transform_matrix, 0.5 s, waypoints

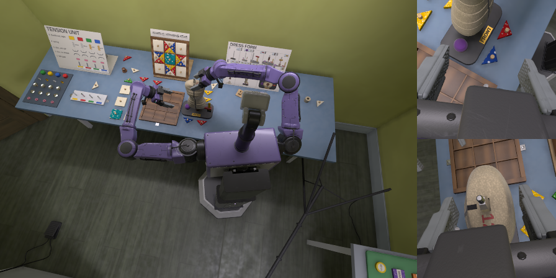R 493 196 323, 17 69 -71, 97 -26 -1, 77. L 442 350 248, 7 -70 -71, -100 -9 0, 89. Base. Camera -251 170 1331, 36 -2 -93, -8 -100 -1
right matrix: 0.187 0.967 0.175 0.493 0.680 -0.256 0.687 0.196 0.709 -0.010 -0.706 0.323; gripper: 0.077
left matrix: 0.063 -0.996 0.066 0.442 -0.705 -0.091 -0.703 0.350 0.706 -0.002 -0.708 0.248; gripper: 0.089
base: 0.000 0.000 0.000

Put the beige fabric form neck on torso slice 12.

right matrix: 0.187 0.967 0.175 0.484 0.680 -0.256 0.687 0.156 0.709 -0.009 -0.705 0.344; gripper: 0.062
